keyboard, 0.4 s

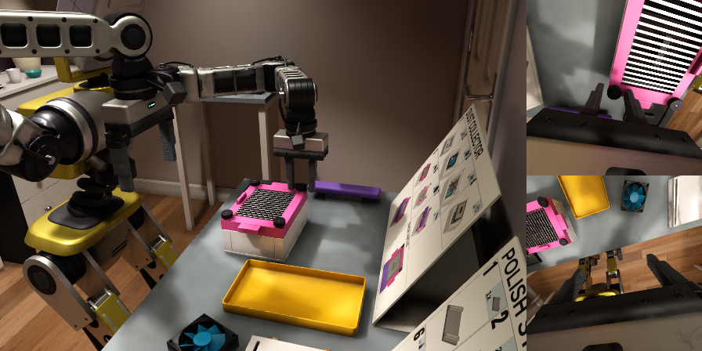R -200 287 661, 0 100 0, -37 0 -93, 110. L 61 452 903, -1 100 -1, -93 0 36, 37. Base. Camera 1351, -2 43 90, 100 6 0

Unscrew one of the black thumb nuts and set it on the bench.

L> s1 x3
